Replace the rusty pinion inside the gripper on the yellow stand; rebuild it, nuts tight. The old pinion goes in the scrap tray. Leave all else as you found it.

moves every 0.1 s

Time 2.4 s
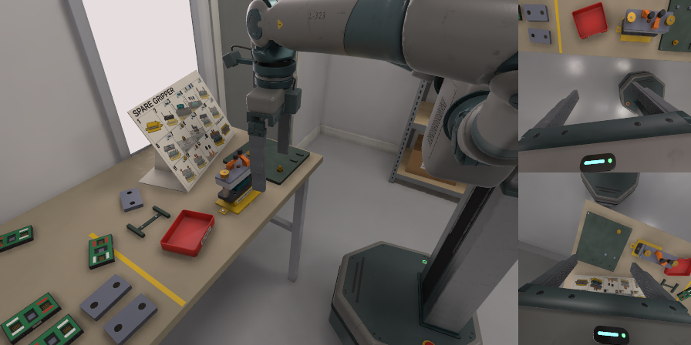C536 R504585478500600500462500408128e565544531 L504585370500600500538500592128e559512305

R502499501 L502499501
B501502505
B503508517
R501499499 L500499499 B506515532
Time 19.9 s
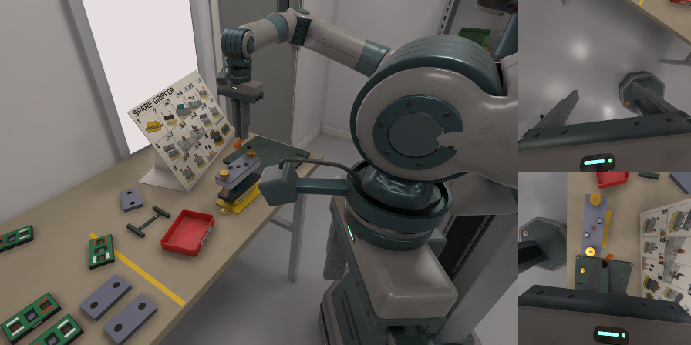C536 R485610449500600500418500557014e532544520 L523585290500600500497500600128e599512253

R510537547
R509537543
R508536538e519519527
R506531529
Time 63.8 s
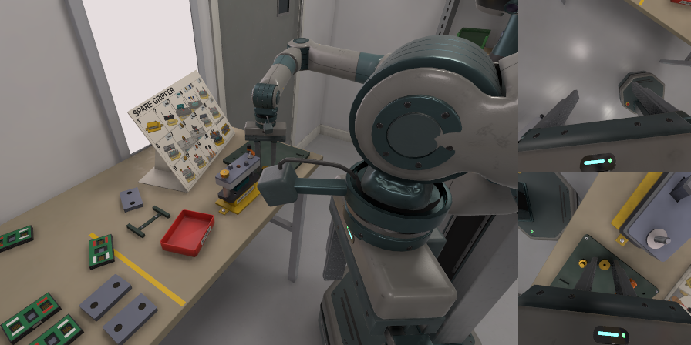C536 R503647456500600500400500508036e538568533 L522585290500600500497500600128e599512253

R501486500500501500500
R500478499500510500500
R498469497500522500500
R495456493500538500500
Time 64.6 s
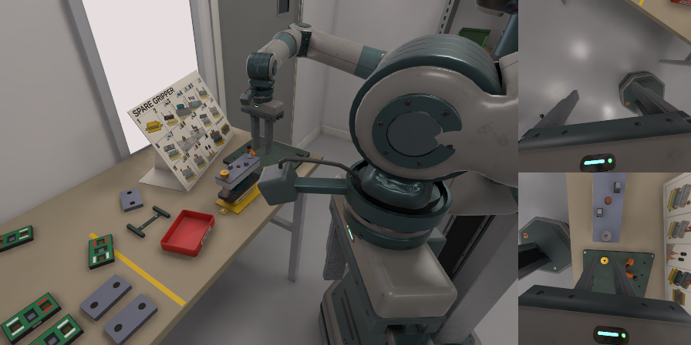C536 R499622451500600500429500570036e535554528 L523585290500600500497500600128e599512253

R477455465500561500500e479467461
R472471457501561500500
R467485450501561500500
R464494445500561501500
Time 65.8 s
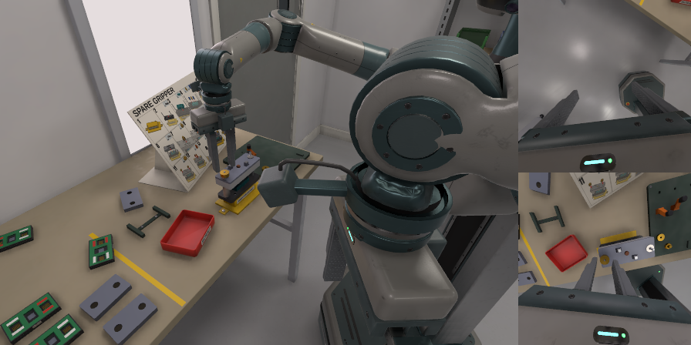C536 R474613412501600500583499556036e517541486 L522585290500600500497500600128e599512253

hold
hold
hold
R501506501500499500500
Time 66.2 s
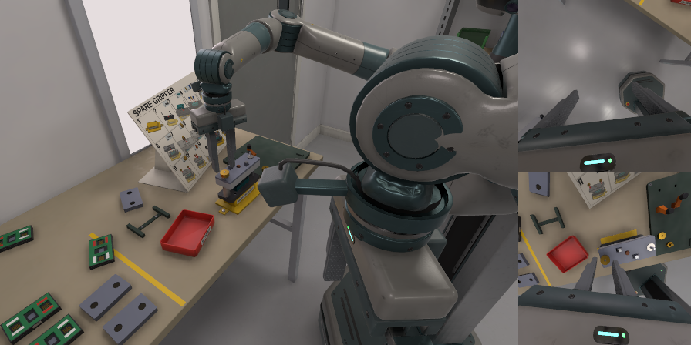C536 R474613412500600500584500554036e517541486 L522585290500600500497500600128e599512253

R501513502
R501517503
R501515503
R501511502
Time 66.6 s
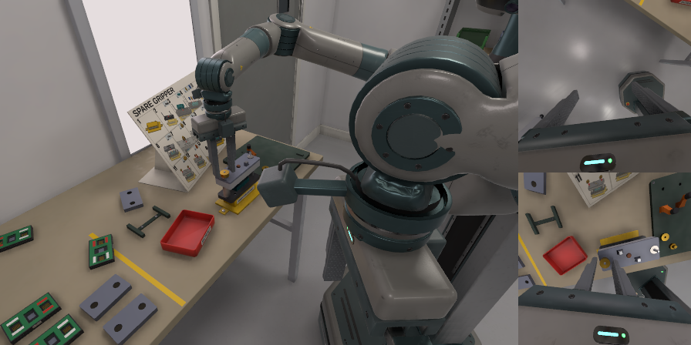C536 R474619413500600500583500555036e516543486 L522585290500600500497500600128e599512253

R501507501
hold
R501501501
hold
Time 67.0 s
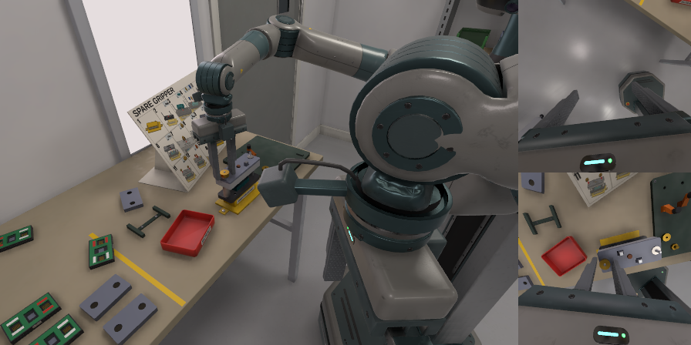C536 R474620413500600500583500555036e516544486 L522585290500600500497500600128e599512253

R501499501500500500464
R501499501
hold
hold
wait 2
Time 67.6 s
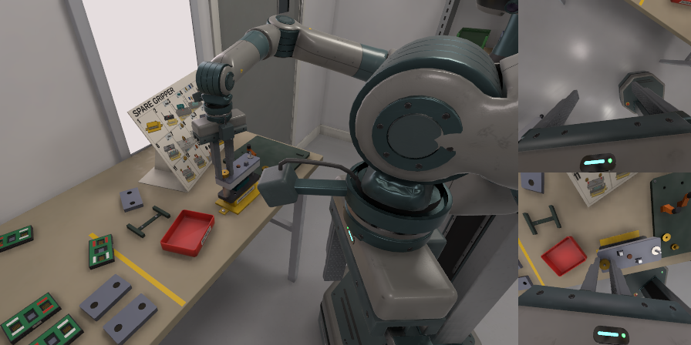C536 R474620413500600500583500555023e516545486 L522585290500600500497500600128e599512253

R501499501500477500500
R501499501500454500500
R501499501500436500500
R501499501500431500500
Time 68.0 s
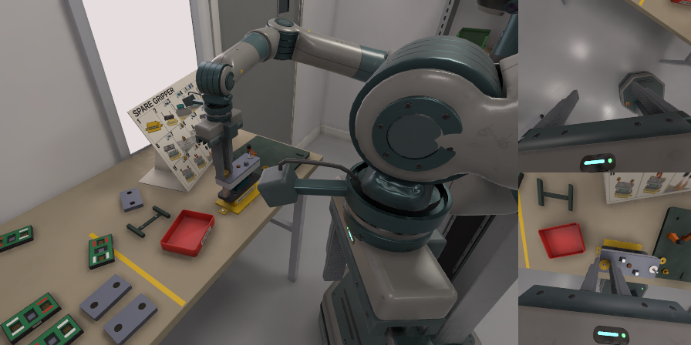C536 R474620413500600500547500588023e515547487 L522585290500600500497500600128e599512253

R501499501500430500500
R501499501500429500500
R501499501500429500500e499508501
R501499501500429500500
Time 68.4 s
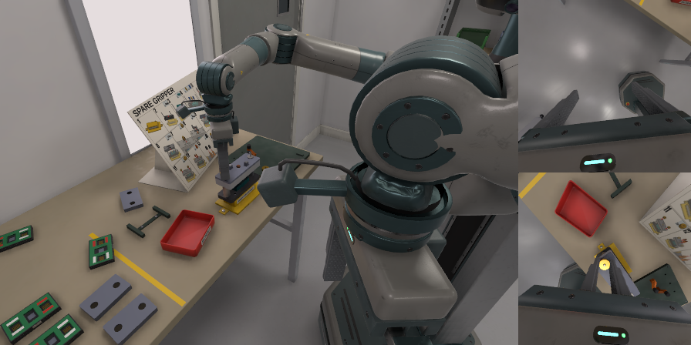C536 R474620413500600500469500595023e515550487 L522585290500600500497500600128e599512253

R501499501500429500500
R501499501500429500500
R501499501500429500500
R501499501500429500500
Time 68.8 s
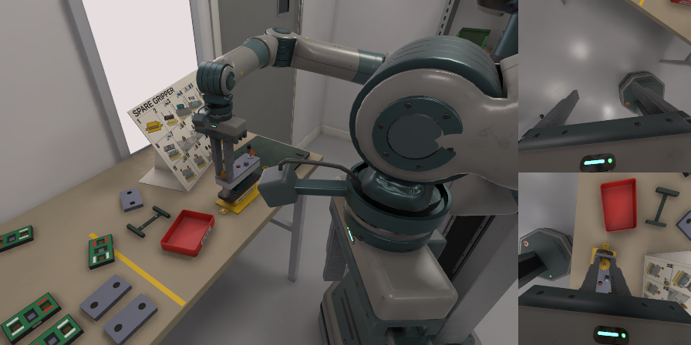C536 R474620413500600500410500543023e514553488 L522585290500600500497500600128e599512253

R501499501500429500500
R501499501500429500500
R501499501500429500500e499505499
R501499501500428500500
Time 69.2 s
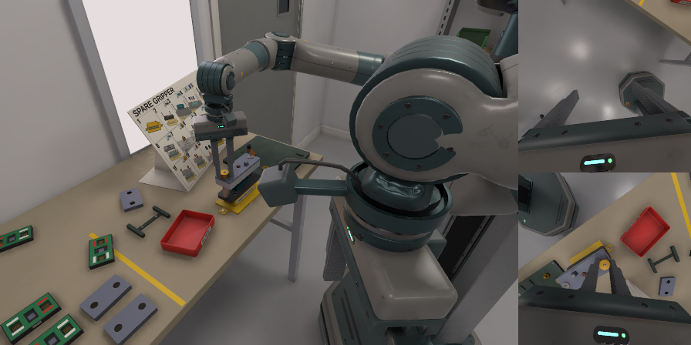C536 R474620413500600500407500464023e514555488 L522585290500600500497500600128e599512253

R501499501500428500500
R501499501500429500500
R501499501500429500500
R501499501500429500500
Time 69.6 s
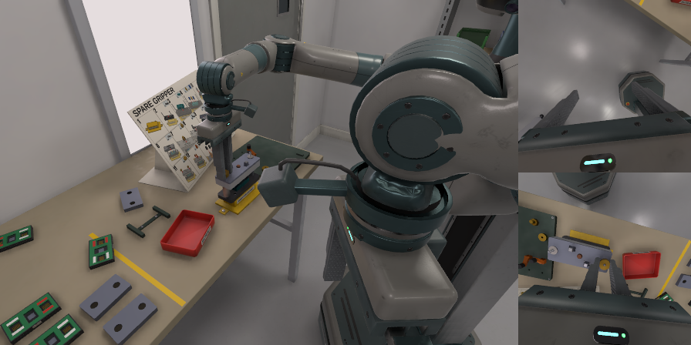C536 R474620413500600500453500412023e514557488 L522585290500600500497500600128e599512253

R501499501500429500500
R501499501500429500500
R501499501500429500500
R501499501500431500500e499502497
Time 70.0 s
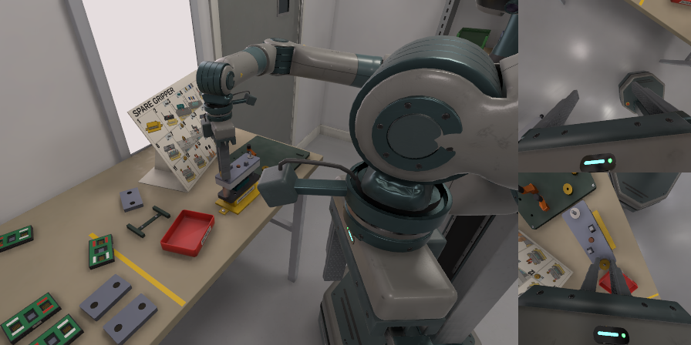C536 R474620413500600500541500409023e513559488 L522585290500600500497500600128e599512253

R501499501500441500500
R501499501500455500500
R501499501500470500500
R501499501500482500514
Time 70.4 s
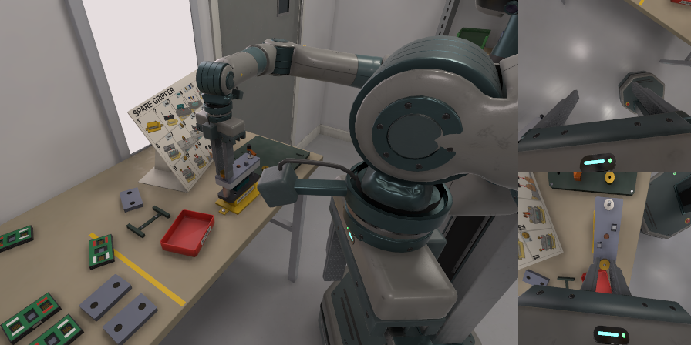C536 R474620413500600500580500440023e513560488 L522585290500600500497500600128e599512253

R501499501500491500511
hold
hold
R501499501500503500500
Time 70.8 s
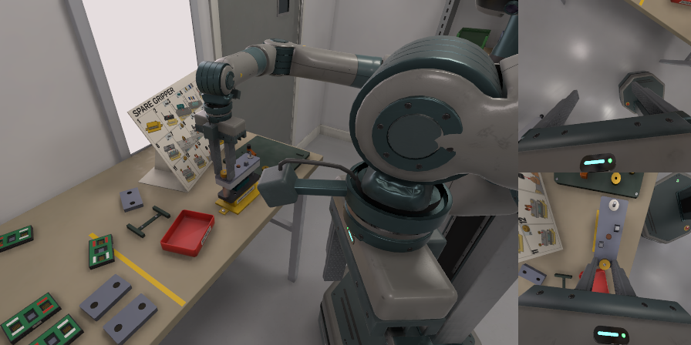C536 R474620413500600500583500444034e513560488 L522585290500600500497500600128e599512253

R501499501500522500500
R501499501500543500500
R501499501500559500500
R501499501500566500500
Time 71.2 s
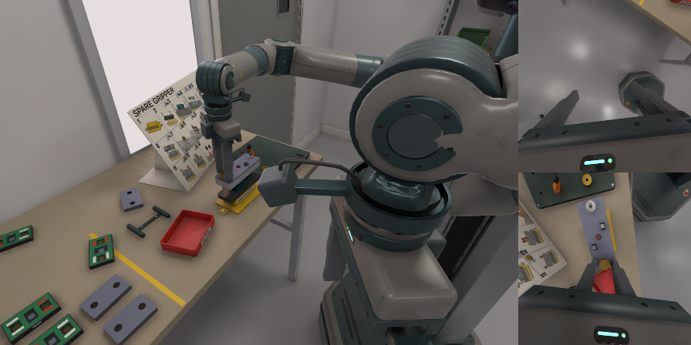C536 R474620413500600500549500413034e513559488 L522585290500600500497500600128e599512253

R501499501500568500500
R501499501500569500500
R501499501500569500500e500493498
R501499501500569500500
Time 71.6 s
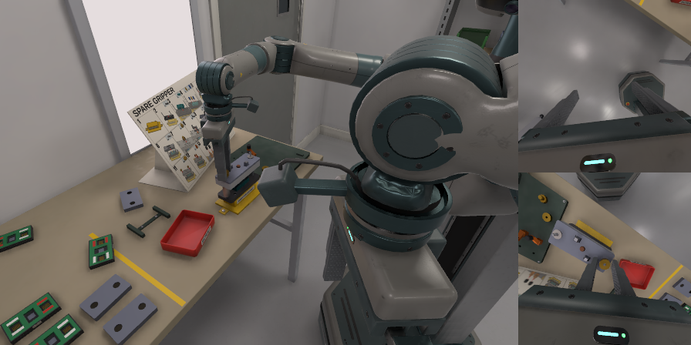C536 R474620413500600500473500404034e514558488 L522585290500600500497500600128e599512253

R501499501500569500500
R501500501500569500500
R501499501500569500500
R501499501500569501500
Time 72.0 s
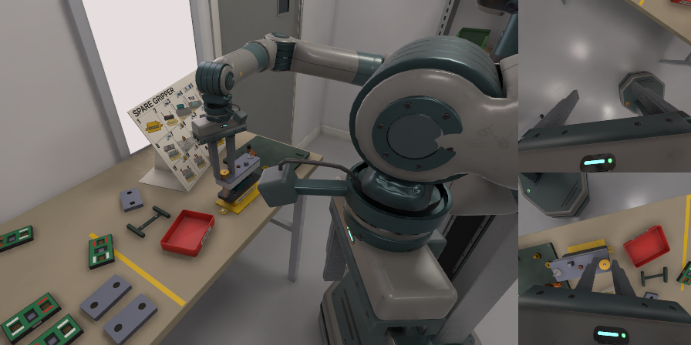C536 R474620413501600500412500452034e514556488 L522585290500600500497500600128e599512253

R501499501500569501500
R501499501500569500500e501494499
R501499501500569500500
R501499501500569500500
